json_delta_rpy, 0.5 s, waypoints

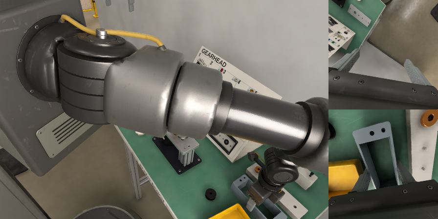R 342 -541 854, 1 0 -100, 91 -41 1, 60. L 583 187 1256, 0 0 -100, 0 100 0, 110. Base. Camera -92 -473 1554, 61 41 -68, 55 -83 0

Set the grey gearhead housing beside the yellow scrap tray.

{"right": {"position": {"x": 0.2, "y": -0.4, "z": -0.7}, "rotation": {"roll": -0.1, "pitch": 0.2, "yaw": 0.0}, "grip": 0.45}, "left": {"position": {"x": -0.2, "y": 0.7, "z": 0.0}}}
